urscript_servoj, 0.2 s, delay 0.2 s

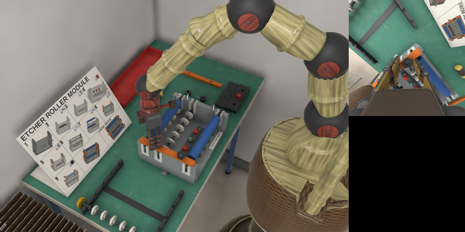R joints -15 17 37 92 0 34 -36, 552 143 141, 0 0 -100, 78 -62 0, 42. Torso joints 361. Base. Camera 95 818 1232, 31 -57 -76, -88 -48 0
servoj([-0.2667, 0.2895, 0.6511, 1.6009, -0.0031, 0.5993, -0.6300])
rq_move(174)
set_torso([0.361])
set_base([0.000, 0.000, 0.0000])

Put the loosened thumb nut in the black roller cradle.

servoj([-0.2689, 0.2862, 0.6530, 1.6032, -0.0053, 0.5932, 0.2000])
set_base([0.000, 0.000, 0.0001])
